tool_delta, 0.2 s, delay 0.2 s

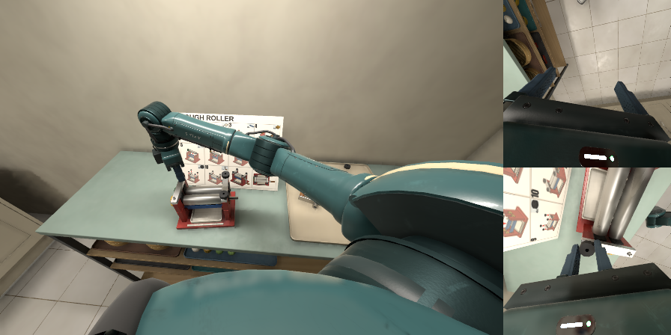R -241 405 395, 0 100 0, 48 0 -88, 27. L -486 307 -89, 0 100 0, -48 0 -88, 110. Base. Head -31 43. Camera 561, 0 69 73, 100 0 0

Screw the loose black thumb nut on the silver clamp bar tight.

R499500501499500533473 L500500500 B500500500
